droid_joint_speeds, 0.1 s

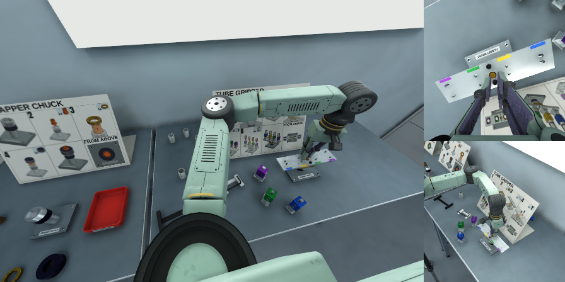R joints 12 96 80 96 83 99 92, 485 -457 94, 0 0 -100, 36 93 0, 12. Torso joints 615. Base. Head -12 48. Camera 233 -17 543, 65 -14 -74, -21 -98 0

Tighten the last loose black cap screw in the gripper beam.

[-0.01, 0.07, 0.05, -0.01, -0.06, -0.06, -1.38, 0.90, 0.000, 0.000, 0.000, 0.00, 0.00, 0.00]
